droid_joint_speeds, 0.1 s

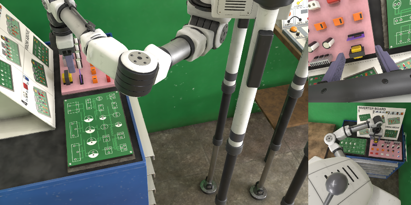R joints -65 99 78 113 -103 -97 -68, 677 60 1061, 0 0 -100, -32 95 0, 64. Torso joints 688. Base. Camera 308 914 1732, 8 -71 -70, -100 -10 -2

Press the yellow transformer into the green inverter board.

[0.12, -0.03, 0.07, -0.14, 0.08, 0.02, 0.04, 0.46, 0.000, 0.000, 0.000, 0.00]
